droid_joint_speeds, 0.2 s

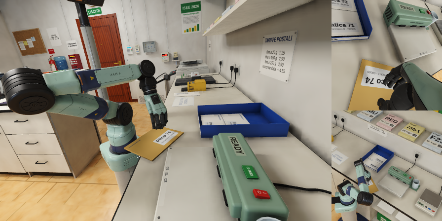R joints 58 58 134 138 -57 92 99, 217 118 70, -30 4 -95, 95 -10 -30, 32, tips 15 23 125, 21 70 126, 4 70 125, -12 70 122, -28 75 109. Camera 758 -218 372, -76 53 -36, 60 79 -10

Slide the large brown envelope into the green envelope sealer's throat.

[0.58, 0.33, -0.07, -0.15, 0.32, 0.25, 0.11, 0.73, 0.005, 0.027, -0.005, 0.000, -0.024, -0.005, 0.000, -0.012, -0.005, 0.000, -0.008, 0.000, -0.002, -0.022, -0.002]
